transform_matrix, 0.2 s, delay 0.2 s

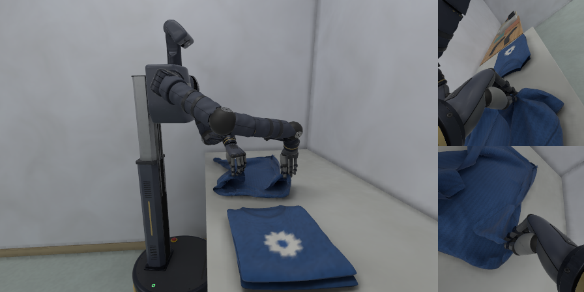R 575 -190 81, -1 -20 -98, 6 98 -20, 0, tips 15 37 126, 22 51 126, 3 53 126, -12 47 122, -28 49 110. L 351 -210 93, 9 -22 -97, -38 89 -24, 0, tips 13 -39 125, 22 -50 126, 2 -48 125, -12 -47 122, -28 -49 109. Base. Camera 378 -1178 447, -9 97 -23, 100 9 -2
right matrix: -0.998 0.063 -0.013 0.575 0.065 0.977 -0.201 -0.190 0.000 -0.201 -0.980 0.081; gripper: 0.000; thumb: 0.015 0.037 0.126; index: 0.022 0.051 0.126; middle: 0.003 0.053 0.126; ring: -0.012 0.047 0.122; little: -0.028 0.049 0.110
left matrix: -0.920 -0.381 0.093 0.351 -0.393 0.893 -0.221 -0.210 0.001 -0.240 -0.971 0.093; gripper: 0.000; thumb: 0.013 -0.039 0.125; index: 0.022 -0.050 0.126; middle: 0.002 -0.048 0.125; ring: -0.012 -0.047 0.122; little: -0.028 -0.049 0.109
base: 0.000 0.000 0.000

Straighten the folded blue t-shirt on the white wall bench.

right matrix: -0.998 0.065 -0.013 0.576 0.066 0.977 -0.201 -0.191 -0.001 -0.202 -0.979 0.082; thumb: 0.020 0.080 0.103; index: 0.018 0.028 0.115; middle: 0.005 0.041 0.120
left matrix: -0.924 -0.373 0.081 0.350 -0.382 0.904 -0.193 -0.206 -0.001 -0.210 -0.978 0.085; thumb: 0.020 -0.078 0.104; index: 0.018 -0.027 0.114; middle: 0.005 -0.038 0.120
